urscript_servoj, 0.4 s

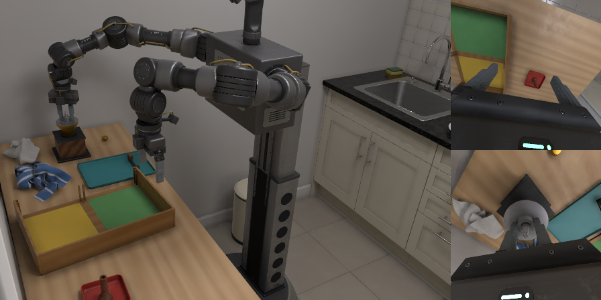R joints 100 42 -130 54 -67 25 47, 598 -536 174, 0 0 -100, -84 54 0, 33. L joints 113 29 -105 98 -84 20 157, 539 233 326, 0 0 -100, 0 100 0, 110. Torso joints 886. Base. Camera 957 1265 1010, -48 -73 -49, -85 52 5
servoj([1.7464, 0.7307, -2.2629, 0.9454, -1.1629, 0.4355, 0.8254]) # right
rq_move(178) # right
servoj([1.9797, 0.5142, -1.8370, 1.7102, -1.4645, 0.3424, 2.7379]) # left
rq_move(0) # left
set_torso([0.886])
set_base([0.000, 0.000, 0.0000])

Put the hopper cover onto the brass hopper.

servoj([1.7448, 0.7375, -2.2595, 0.9541, -1.1584, 0.4273, 0.8286]) # right
rq_move(125) # right
servoj([1.9801, 0.5135, -1.8363, 1.7114, -1.4648, 0.3425, 2.7399]) # left
set_base([0.000, 0.000, 0.0004])
